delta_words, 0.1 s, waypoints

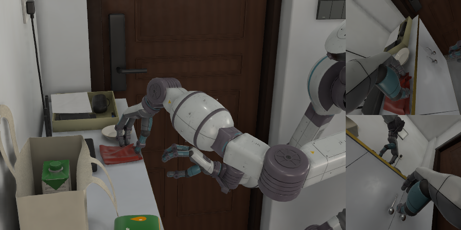R -2 875 1648, -96 27 -1, -27 -96 -1, 48, tips 21 24 153, 30 92 154, 6 93 154. L -128 702 1474, -21 97 -13, 68 4 -73, 45, tips 21 -26 153, 30 -91 155, 6 -91 155. Camera 1679, 1 37 93, 100 -1 0

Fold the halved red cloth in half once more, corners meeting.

R right 0 tipaway 0 open 1t500500500i500500500m500500500 L left 4 down 3 away 3 tipnear 1 close 40t504469492i500519496m500510497
